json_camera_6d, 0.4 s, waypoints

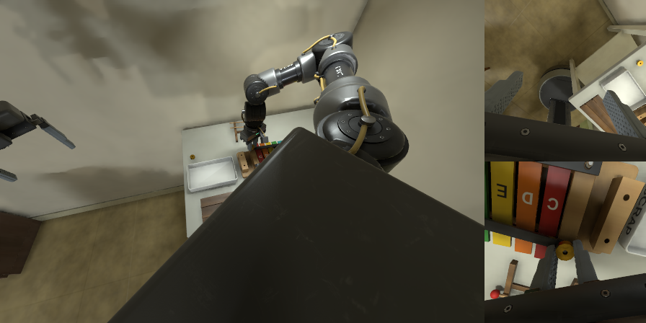R 47 -73 768, 1 54 84, -76 55 -35, 23. L -473 -6 378, 0 54 84, 66 -63 41, 110. Base. Head -49 57. Camera 688, 0 -54 -84
{"right": {"position": [0.047, -0.073, 0.768], "rotation": [0.654, 0.634, -0.413, -0.757, 0.553, -0.349], "gripper": 0.023}, "left": {"position": [-0.473, -0.006, 0.378], "rotation": [-0.752, -0.555, 0.356, 0.660, -0.633, 0.406], "gripper": 0.110}, "base": [0.000, 0.000, 0.000], "head": [-0.851, 1.001]}

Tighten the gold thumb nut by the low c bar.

{"right": {"position": [0.047, -0.073, 0.767], "rotation": [0.397, 0.770, -0.499, -0.918, 0.337, -0.209], "gripper": 0.038}, "left": {"position": [-0.472, -0.006, 0.377], "rotation": [-0.752, -0.555, 0.355, 0.659, -0.633, 0.405], "gripper": 0.110}, "base": [0.000, 0.000, 0.000], "head": [-0.849, 1.001]}
